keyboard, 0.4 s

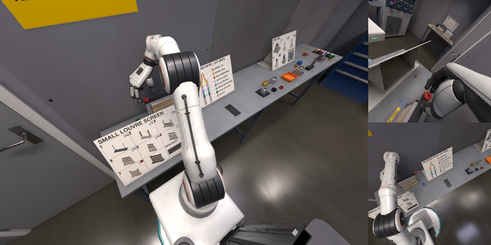R -229 544 611, 0 100 0, -75 0 -66, 34, tips 21 39 177, 34 94 178, 9 95 178, -14 57 94, -30 56 84. Base. Head -34 52. Camera 778, 0 79 62, 100 0 0

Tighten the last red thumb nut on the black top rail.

> x12 thumb 0 6 0 index 0 -7 0 middle 0 -6 0
